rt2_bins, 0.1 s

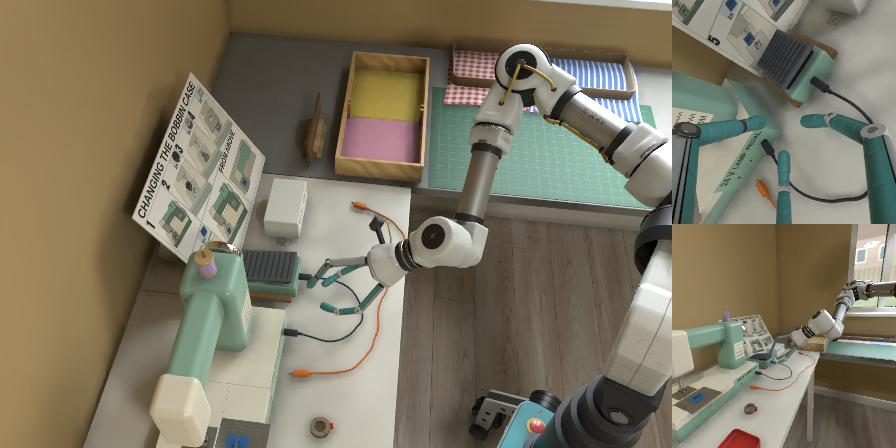R 598 140 845, 66 39 -64, -55 -33 -76, 45, tips 0 -29 199, 25 14 200, -25 14 200. Base. Camera 198 714 1982, 33 -51 -79, -84 -55 1

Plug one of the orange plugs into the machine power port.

0 118 142 125 128 128 134 190 128 128 128 128 128 128 128 128 128 128 128 128
